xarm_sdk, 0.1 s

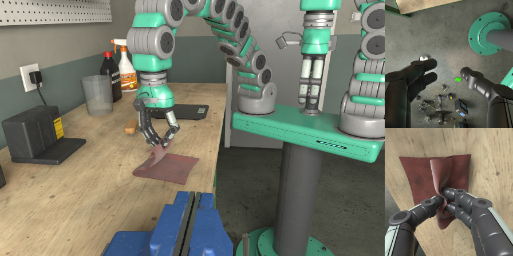R 737 -131 72, 0 0 -100, 36 -93 0, 0, tips 0 -15 145, 12 -1 146, -12 -1 145. L 512 149 187, 1 0 -100, -96 -29 -1, 35, tips 0 26 146, 12 -25 147, -12 -25 147. Camera 1176 350 359, -71 -60 -36, -64 77 -2
right.set_servo_cartesian([736.7, -130.7, 72.2, 179.9, 0.3, 21.0])
right.set_gripper_position(0)
right.move_thumb(0.0, -15.4, 144.5)
right.move_index(11.5, -1.4, 145.6)
right.move_middle(-11.5, -1.2, 145.4)
left.set_servo_cartesian([512.2, 149.0, 187.0, -179.6, -0.2, -73.2])
left.set_gripper_position(234)
left.move_thumb(0.0, 26.4, 145.5)
left.move_index(11.5, -25.5, 147.0)
left.move_middle(-11.5, -25.3, 146.8)

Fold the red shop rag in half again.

right.set_servo_cartesian([732.5, -110.5, 51.2, 179.9, 0.3, 22.0])
right.move_thumb(0.0, -9.4, 142.4)
right.move_index(11.5, -6.1, 143.2)
right.move_middle(-11.5, -5.7, 143.3)
left.set_servo_cartesian([512.2, 149.2, 187.0, -179.6, -0.2, -73.2])
left.set_gripper_position(235)
left.move_thumb(0.0, 26.7, 145.6)
left.move_index(11.5, -25.3, 147.1)
left.move_middle(-11.5, -25.4, 146.7)
